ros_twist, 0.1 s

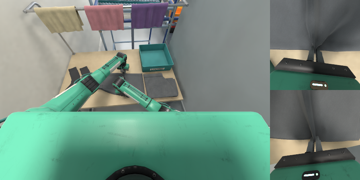R 462 93 16, 1 -10 -99, 8 -99 10, 6. L 713 114 18, 0 0 -100, 16 99 0, 8. Base. Head 0 62. Camera 119 1 766, 47 0 -88, 0 -100 0

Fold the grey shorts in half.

right_twist: {linear: {x: 0.002, y: 0.003, z: 0.054}, angular: {x: 0.26, y: 0.01, z: 0.00}}
right_gripper: {position: 0.004}
left_twist: {linear: {x: -0.003, y: 0.002, z: 0.048}, angular: {x: 0.00, y: 0.01, z: 0.09}}
left_gripper: {position: 0.006}
cmd_vel: {linear: {x: 0.000, y: 0.000}, angular: {z: 0.00}}
head: {pan: 0.00, tilt: 0.00}
